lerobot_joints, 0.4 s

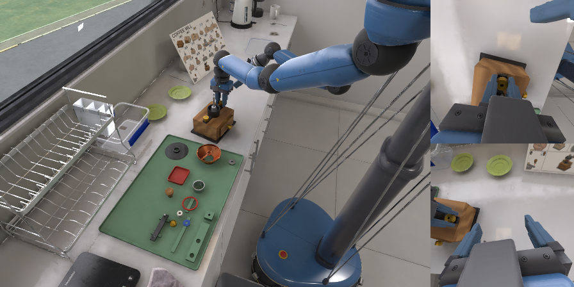R joints 6 8 95 19 -67 -29, 621 -206 1002, 61 24 -75, 36 -93 0, 94. L joints -26 46 38 0 -83 -60, 618 -45 962, 0 -1 -100, -100 -7 0, 23. Torso joints 822. Base. Camera 91 845 1737, 37 -59 -71, -84 -54 1
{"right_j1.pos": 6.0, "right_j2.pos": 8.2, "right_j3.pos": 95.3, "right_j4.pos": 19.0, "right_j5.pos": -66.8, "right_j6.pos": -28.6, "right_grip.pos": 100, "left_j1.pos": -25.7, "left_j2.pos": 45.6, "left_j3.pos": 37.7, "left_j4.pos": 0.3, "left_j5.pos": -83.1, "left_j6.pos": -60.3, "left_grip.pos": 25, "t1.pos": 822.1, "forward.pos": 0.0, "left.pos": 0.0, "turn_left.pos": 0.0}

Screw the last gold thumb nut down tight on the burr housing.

{"right_j1.pos": 6.0, "right_j2.pos": 8.1, "right_j3.pos": 95.5, "right_j4.pos": 18.9, "right_j5.pos": -66.8, "right_j6.pos": -28.6, "right_grip.pos": 100, "left_j1.pos": -25.8, "left_j2.pos": 45.3, "left_j3.pos": 38.5, "left_j4.pos": -0.1, "left_j5.pos": -83.5, "left_j6.pos": -107.2, "left_grip.pos": 0, "t1.pos": 822.1, "forward.pos": 0.0, "left.pos": 0.0, "turn_left.pos": 0.0}
